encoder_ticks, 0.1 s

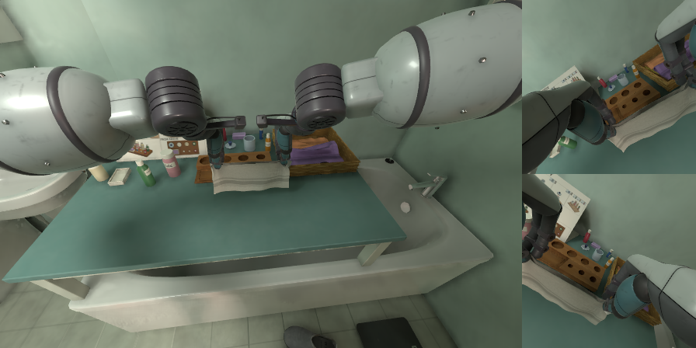R joints -30 133 63 127 60 -68 88, 681 -120 206, 7 0 -100, 100 0 7, 0, tips 20 46 153, 30 64 155, 6 63 154. L joints 122 45 -85 126 53 -88 80, 680 73 209, 7 0 -100, -100 0 -7, 0, tips 22 -46 153, 30 -67 155, 6 -65 155. Torso joints 378. Base. Head -6 41. Camera 238 -11 536, 75 -7 -66, -10 -100 0
1707,3561,2760,3495,2726,1278,3055,0,20,46,153,30,64,155,6,63,154,3436,2562,1082,3485,2651,1052,2964,0,22,-46,153,30,-67,155,6,-65,155,378,0,0,2048,1983,2519

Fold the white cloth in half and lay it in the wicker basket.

1707,3565,2760,3494,2726,1276,3056,0,26,81,138,28,41,143,7,53,148,3435,2565,1083,3486,2651,1055,2962,0,26,-81,138,28,-43,144,7,-54,148,378,1,-7,2048,1983,2519
